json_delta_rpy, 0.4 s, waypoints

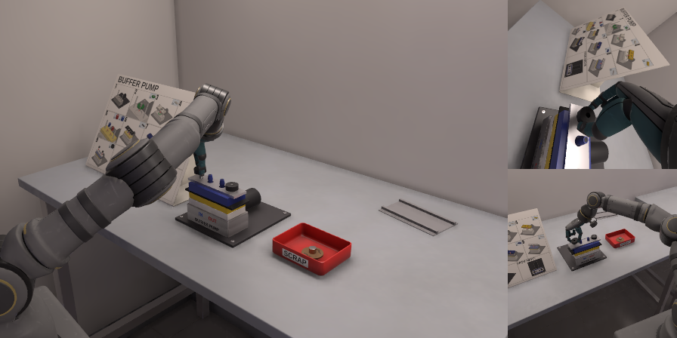R 571 199 987, 0 -1 -100, 42 91 -1, 13, tips 14 21 104, 14 56 106, 6 38 52. Base. Camera -79 -747 1459, 60 70 -38, 76 -65 0

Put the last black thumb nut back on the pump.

{"arm": {"position": {"x": 2.0, "y": -1.5, "z": -0.4}, "rotation": {"roll": 0.6, "pitch": -0.3, "yaw": 0.0}, "grip": 0.01, "thumb": {"thumb_x": 1.2, "thumb_y": 18.3, "thumb_z": -5.6}, "index": {"index_x": 2.0, "index_y": -19.8, "index_z": -6.9}, "middle": {"middle_x": 0.0, "middle_y": 0.0, "middle_z": -0.1}}, "base": {"forward": -0.2, "left": 0.6, "turn_left": 0.0}}
